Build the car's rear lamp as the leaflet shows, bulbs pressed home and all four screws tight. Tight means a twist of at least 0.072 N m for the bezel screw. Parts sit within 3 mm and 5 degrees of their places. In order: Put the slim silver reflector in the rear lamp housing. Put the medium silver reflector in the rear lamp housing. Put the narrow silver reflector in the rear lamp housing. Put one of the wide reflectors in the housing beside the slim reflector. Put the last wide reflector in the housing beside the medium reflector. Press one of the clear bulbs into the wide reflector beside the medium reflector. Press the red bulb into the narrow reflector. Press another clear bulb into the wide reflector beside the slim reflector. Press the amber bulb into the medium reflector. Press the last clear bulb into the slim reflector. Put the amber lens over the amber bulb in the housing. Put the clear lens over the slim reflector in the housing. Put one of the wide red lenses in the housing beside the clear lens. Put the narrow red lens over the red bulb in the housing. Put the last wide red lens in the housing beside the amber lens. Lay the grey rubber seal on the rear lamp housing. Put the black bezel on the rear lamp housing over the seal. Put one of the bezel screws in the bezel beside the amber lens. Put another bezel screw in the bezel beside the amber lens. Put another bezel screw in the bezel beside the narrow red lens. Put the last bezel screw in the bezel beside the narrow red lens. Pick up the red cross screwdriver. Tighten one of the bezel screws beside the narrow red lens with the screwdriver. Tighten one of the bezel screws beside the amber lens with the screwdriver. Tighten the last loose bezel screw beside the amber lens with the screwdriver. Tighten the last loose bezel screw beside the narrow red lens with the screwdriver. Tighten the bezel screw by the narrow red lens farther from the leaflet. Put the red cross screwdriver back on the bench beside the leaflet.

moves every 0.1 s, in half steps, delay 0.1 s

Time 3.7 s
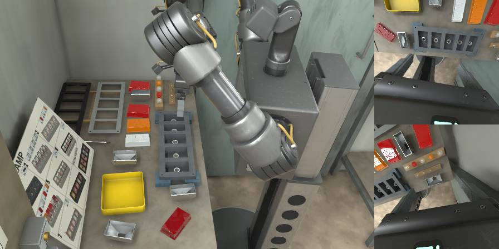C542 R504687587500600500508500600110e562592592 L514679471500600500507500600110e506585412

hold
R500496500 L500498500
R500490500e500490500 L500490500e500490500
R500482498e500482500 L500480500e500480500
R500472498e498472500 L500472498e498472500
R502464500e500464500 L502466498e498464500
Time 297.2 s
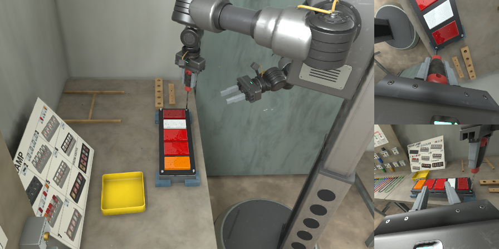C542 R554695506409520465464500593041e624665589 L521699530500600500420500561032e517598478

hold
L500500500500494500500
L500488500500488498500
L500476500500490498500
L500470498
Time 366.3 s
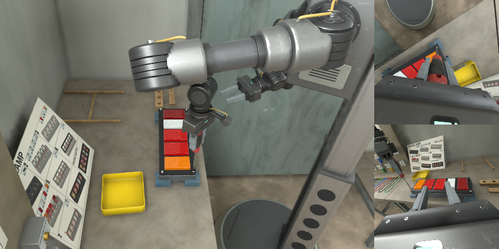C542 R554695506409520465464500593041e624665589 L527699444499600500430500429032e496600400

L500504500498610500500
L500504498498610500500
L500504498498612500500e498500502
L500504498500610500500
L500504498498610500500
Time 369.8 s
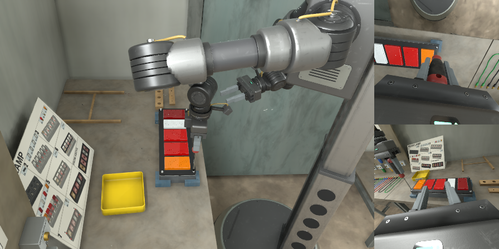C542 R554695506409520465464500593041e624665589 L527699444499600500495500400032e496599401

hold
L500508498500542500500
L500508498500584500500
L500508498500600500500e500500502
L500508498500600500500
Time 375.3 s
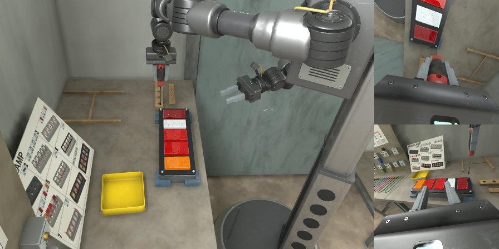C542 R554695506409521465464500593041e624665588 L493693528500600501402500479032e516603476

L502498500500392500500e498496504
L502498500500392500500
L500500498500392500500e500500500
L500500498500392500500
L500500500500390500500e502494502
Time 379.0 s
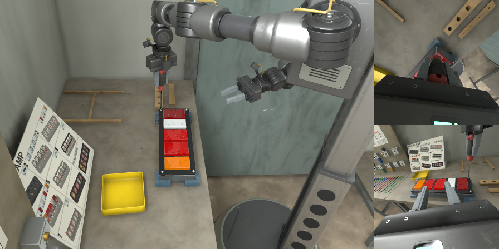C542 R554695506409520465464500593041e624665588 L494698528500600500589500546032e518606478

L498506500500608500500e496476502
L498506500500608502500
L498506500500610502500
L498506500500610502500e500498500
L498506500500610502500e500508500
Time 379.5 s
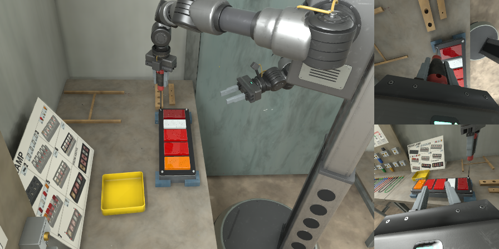C542 R554695506409520465464500593041e624665588 L493698528500600500587500451032e517600478

L498506500500610502500e500506500
L498506500500610502500e500504500
L498506502500610502500e500506502
L496506502500612502500e502506502
L496506502500610502500e502504502
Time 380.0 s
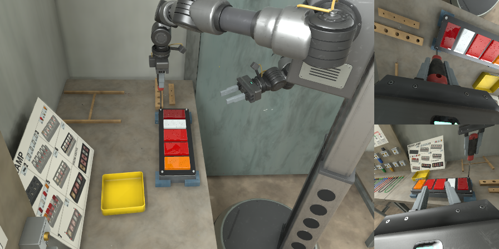C542 R554695506409520465464500593041e624664588 L493698528500600500505500400032e517601478

L498506502500608502500
L498506502500608502500e498502504
L498506502500610502500e500508496
L498506502500612500500e500506500
L498506500500608500500e500502498
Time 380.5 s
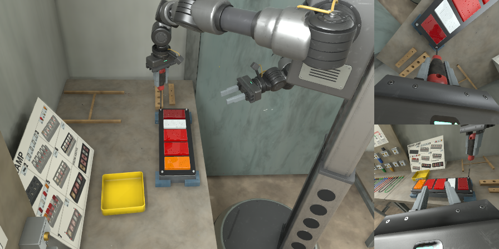C542 R554695506409520465464500593041e624665588 L494698529500600499418499443032e518601479

L500506500502608500500e496504494
L498506500502610500500
L498506500500612500500e500500500
L500506500500608502500e498506496
L500506500500608502500
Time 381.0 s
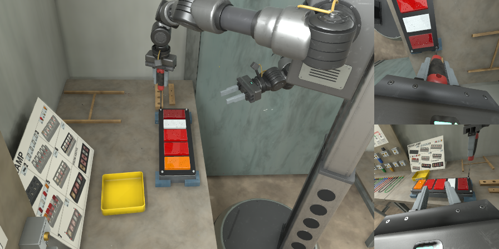C542 R554695506409520465464500593041e624665588 L493698529500600500408500539032e518600479

L498506498502602500500e494492494
L500498498502564500500
L500492500500516500500
L498492502500460500500
L500494502500416500500
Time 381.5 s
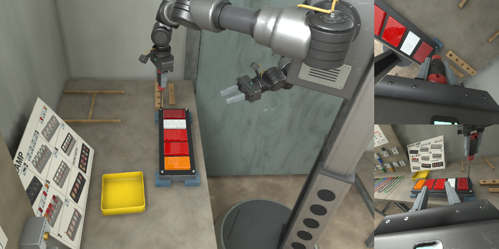C542 R554695506409521465464500593041e624665588 L494698528500600500451500587032e517598478

L500498500500398500500
L500498500500394500500
L498498498500394500500
L498500498500392500500
L498500500500394500500
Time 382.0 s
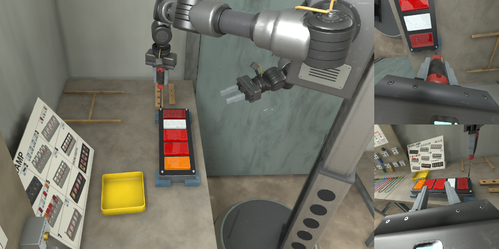C542 R554695506409521465464500593041e624664588 L493697529500600500401500517032e518603478

L500500500500392500500
L502498500500392500500
L502500498500392500500e498504496
L500500498500392502500
L498498498500394502500e496494498
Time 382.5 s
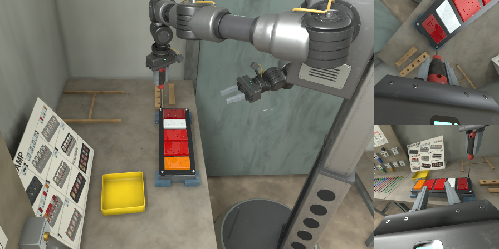C542 R554695506409521465464500593041e624665588 L493697529500600500432500426032e518607478

L500500500500392500500
L500498500500394500500e502496500
L502500500502392500500
L500498498502392500500e496500496
L500500498500394498500e502496500
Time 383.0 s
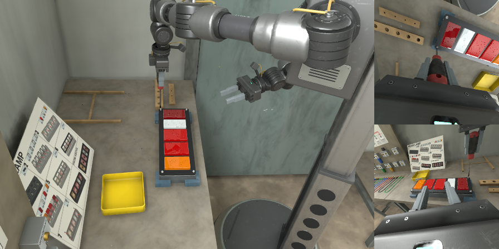C542 R554695506409520465464500593041e624665589 L493697529499600500525500403032e518607477

L500498500500392500500
L502498500500392500500e500500498
L502498500500392500500
L502500500500394500500e502496500
L504502498500394500500
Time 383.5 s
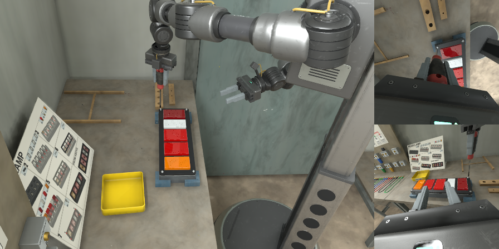C542 R554695506409520465464500593041e624664588 L493697529499600500595501469032e518607477

L500498498500392500500e498494496
L500500498502400500500
L500502500502438500500
L502506500e500500502
L502508500500496500500e502498508
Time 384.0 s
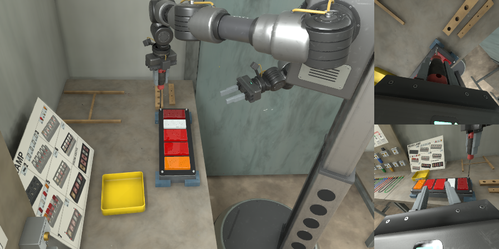C542 R554695506409521465464500593041e624665589 L493697528500600500585500552032e517608477

L500510500e504504506
Le502508504
hold
hold
L498506500500546500500
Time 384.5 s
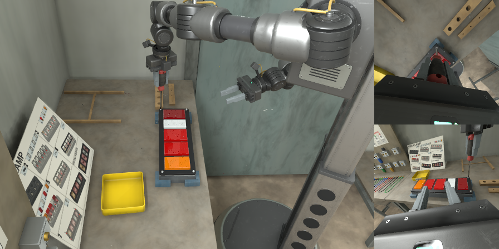C542 R554695506409520465464500593041e624664588 L494698528500600500584500554032e519608478

L498506500500590500500
L498508500500608502500
L498508502500610502500e496480500
L498508502500608502500e496476502
L498508500500610502500e494480502
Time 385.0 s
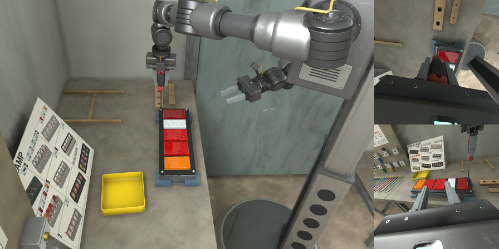C542 R554695506409520465464500593041e624665588 L494698528500600500599500486032e518604478

L498508500500612502500e496490500
L498508500500610502500e498498500
L496508500500610500500e502502502
L496508502500610502500e502506502
L498508502500608502500e502506502
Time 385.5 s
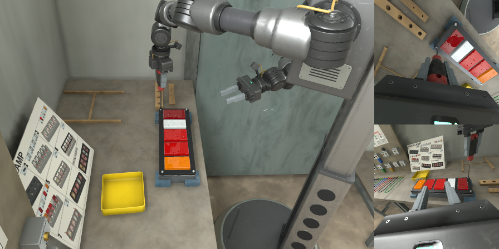C542 R554695506409520465464500593041e624665588 L493698528501600500541500409032e518601479

L498508502500610502500e502506500
L496508502500610502500e502506500
L496508502502610502500e498502496
L496506500502610500500e496502498
L498506502502610500500e498502496
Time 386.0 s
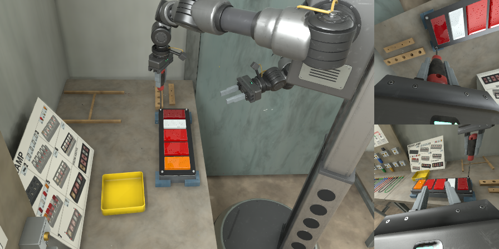C542 R554695506409520465464500593041e624664588 L493699528500600499446500416032e518601479

L498506502500610502500e500504500
L500506502500608502500e500504500
L500506502502610502500e494504498
L500506500502610500500
L498506500502608500500e494500498
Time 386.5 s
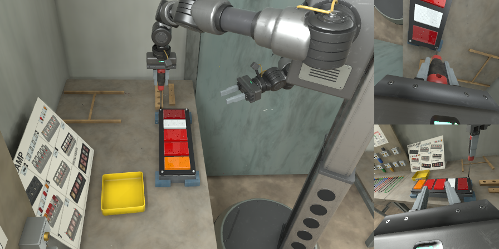C542 R554695506409520465464500593041e624665589 L494699529500600499400500501032e518601479

L500506500502608500500e496504494
L500506500500608500500e500502498
L500504500500602500500
L498498500500566500500
L498490500502518500500
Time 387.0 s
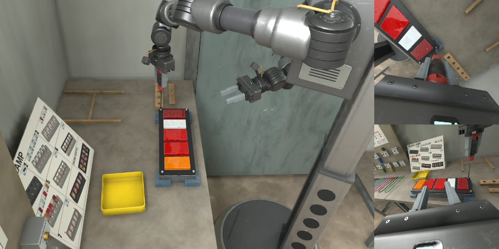C542 R554695506409520465464500593041e624665588 L494699528500600500444500583032e518599479

L498490502502460502500
L500494500500416502500
L502500500500396500500
L500500500500394500500
L500502500500394500500
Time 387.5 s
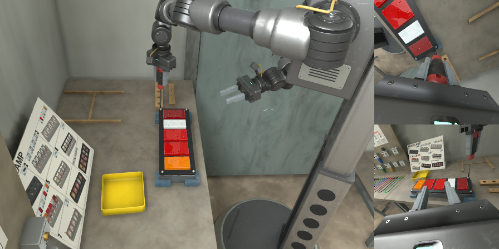C542 R554695506409521465464500593041e624665589 L493697529499600500416499554032e517601478

L500500500500394500500
L500500500500394500500
L500500498500394500500
L500500498500392500500
L500498498500394500500e500504496
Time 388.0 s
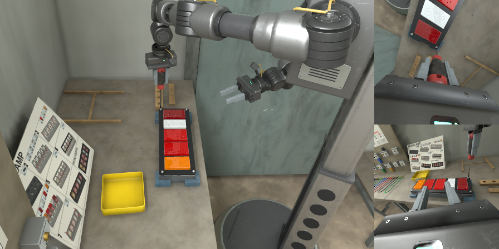C542 R554695506409521465464500593041e624665588 L493697529500600500414500449032e519607478

L500498500500394502500
L498498500500392502500e500498496
L500500498502392500500e496498498
L500498498502394500500e496498498
L500500500500392500500e502498500
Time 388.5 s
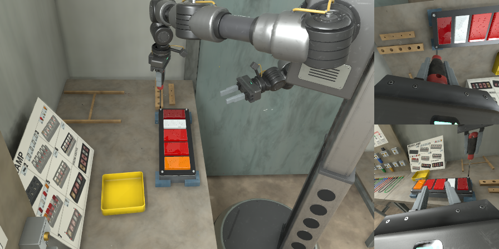C542 R554695506409520465464500593041e624664588 L493697528499600500485500401032e518607478

L500500500500392500500
L502498500500392500500e500502498
L502498498500392500500e498496498
L502500498500394500500e500496500
L500500500500392500500
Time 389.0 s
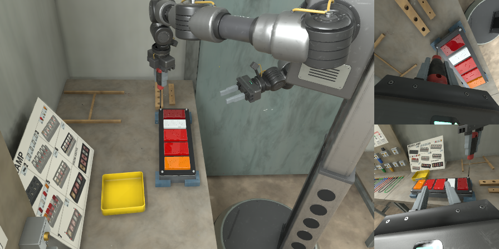C542 R554695506409521465464500593041e624665589 L493697528499600500575500434032e518607477

L500500500502392500500e498502500
L502500500502392500500
L502498500500392500500e500496496
L502500498500400498500
L500500500500436500500
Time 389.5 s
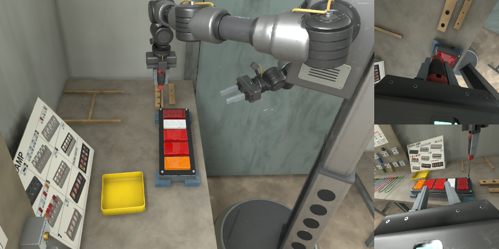C542 R554695506409521465464500593041e624665588 L493697528500600500596500528032e518608477

L500504500
L500508500
L502512500500500500500
L502514500
hold
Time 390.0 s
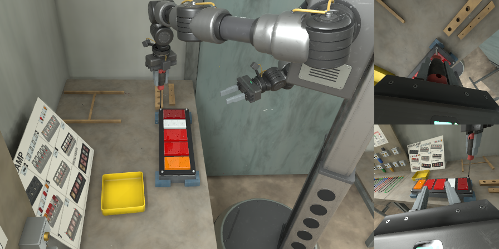C542 R554695506409520465464500593041e624665588 L493698528499600500584501554032e519608478

hold
hold
L500502500
L502492500e489488491
L502482500e487480489
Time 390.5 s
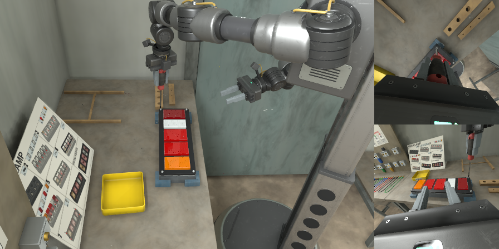C542 R554695506409520465464500593041e624665588 L493698529499600500584501554032e519609478

L502476498e487476491
L502480498e492480495
L502488498e496488496
Le498492498
L498498500
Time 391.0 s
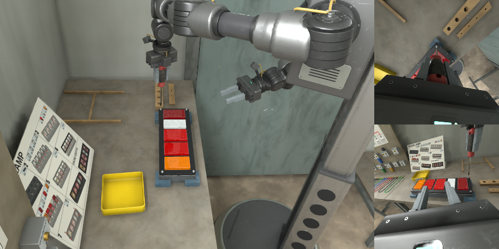C542 R554695506409520465464500593041e624665589 L494694528500600500584500554032e516604476

hold
hold
hold
hold
L500508500
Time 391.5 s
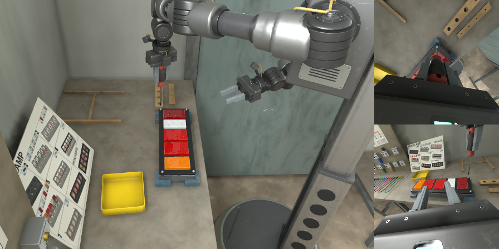C542 R554695506409521465464500593041e624665588 L494693528500600500584500554032e516603476

L500516500500498500500
L500518500
L498516500
L500512500
L500510498
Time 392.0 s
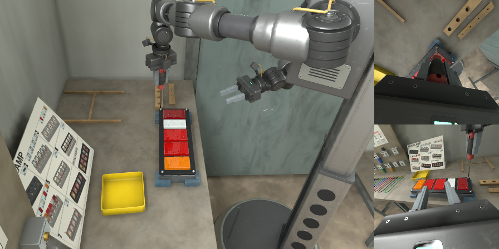C542 R554695506409521465464500593041e624665588 L493697528500600500584500554032e518606477

L498508498
L498508500
L498506500
hold
hold
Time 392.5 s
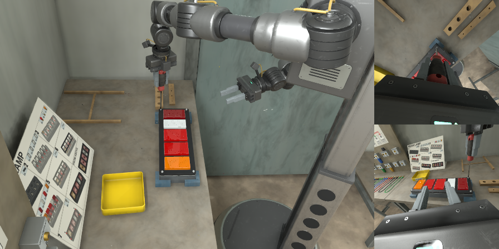C542 R554695506409520465464500593041e624664588 L494699528500600500584500554032e519607478

hold
L498506500500544500500
L498506500500588500500
L498506500500606502500
L498506500500608502500
L496506500500608502500
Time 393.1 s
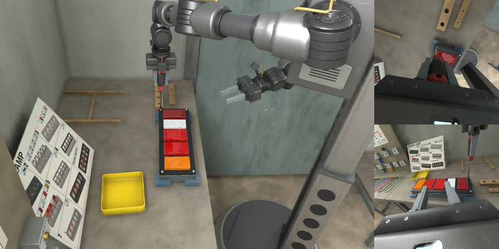C542 R554695506409520465464500593041e624665588 L493699528500600500600500506032e518605478

L498506500500608502500
L498506502500608502500
L498506502500608502500e500498504
L498506502500610502500
L498506502500608502500e500502500
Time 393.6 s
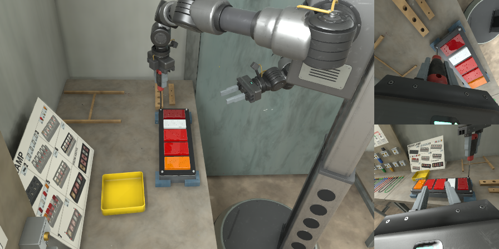C542 R554695506409520465464500593041e624665588 L493699528500600500559500419032e518601479

L498506502500608502500e502506498
L498506502500610502500e502506498
L498506500502608500500e498504496
L498506500502608500500e496504494
L498506502500610500500e502504500
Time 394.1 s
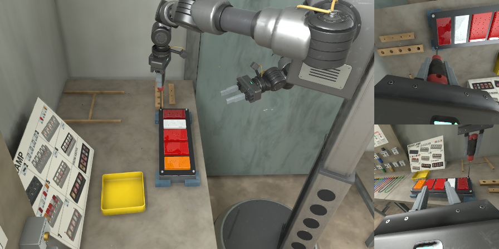C542 R554695506409520465464500593041e624664588 L493699528500600500464500407032e518601479

L500506502500610502500e498504502
L500506502500608502500
L498506500502608500500e496502496
L500506500502610500500e496508492
L500506500502608500500e496506494
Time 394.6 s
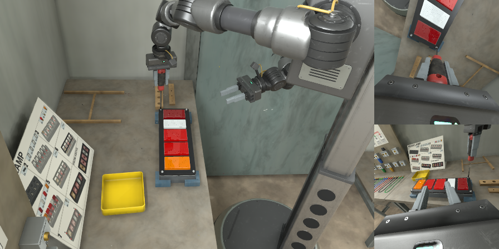C542 R554695506409520465464500593041e624665589 L494699529500600500402500480032e518601479

L500506500500608500500e500502498
L498506500500610500500e500504500
L498506500500608500500
L498504500500602500500
L498496500502566502500
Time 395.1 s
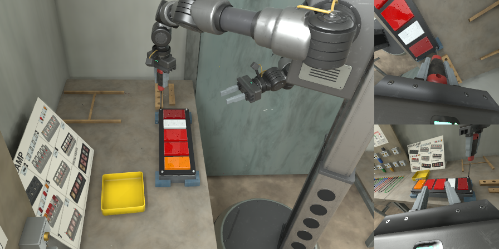C542 R554695506409520465464500593041e624665588 L494699528500600500430500571032e518600479

L498490500502518502500
L498490502500460500500
L500496500500416500500
L502498500500398500500
L500498500500394500500
